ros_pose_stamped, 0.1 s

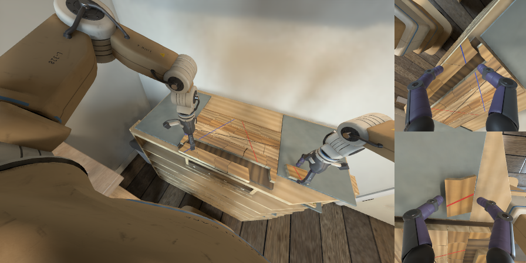R 486 -276 37, 0 0 -100, -100 -4 0, 67, tips 0 -43 146, 0 41 146. L 374 213 130, 0 0 -100, 71 71 0, 68, tips 0 43 146, 0 -42 146. Base. Camera 87 33 607, 56 27 -78, 43 -90 0
right_pose: {position: {x: 0.4857, y: -0.2762, z: 0.0374}, orientation: {x: 0.720, y: -0.694, z: -0.001, w: 0.001}}
right_gripper: {position: 0.0673}
right_thumb: {thumb_x: 0.0000, thumb_y: -0.0425, thumb_z: 0.1456}
right_index: {index_x: 0.0000, index_y: 0.0414, index_z: 0.1463}
left_pose: {position: {x: 0.3736, y: 0.2132, z: 0.1300}, orientation: {x: 0.383, y: 0.924, z: -0.001, w: 0.002}}
left_gripper: {position: 0.0680}
left_thumb: {thumb_x: 0.0000, thumb_y: 0.0426, thumb_z: 0.1458}
left_index: {index_x: 0.0000, index_y: -0.0420, index_z: 0.1464}
base: {forward: 0.0000, left: 0.0000, turn_left: 0.000}

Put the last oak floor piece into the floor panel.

right_pose: {position: {x: 0.4866, y: -0.2757, z: 0.0277}, orientation: {x: 0.720, y: -0.694, z: 0.000, w: -0.001}}
right_gripper: {position: 0.0678}
right_thumb: {thumb_x: 0.0000, thumb_y: -0.0428, thumb_z: 0.1456}
right_index: {index_x: 0.0000, index_y: 0.0418, index_z: 0.1463}
left_pose: {position: {x: 0.3736, y: 0.2130, z: 0.1299}, orientation: {x: 0.383, y: 0.924, z: -0.001, w: 0.002}}
left_gripper: {position: 0.0684}
left_thumb: {thumb_x: 0.0000, thumb_y: 0.0432, thumb_z: 0.1458}
left_index: {index_x: 0.0000, index_y: -0.0427, index_z: 0.1464}
base: {forward: 0.0000, left: -0.0001, turn_left: 0.001}
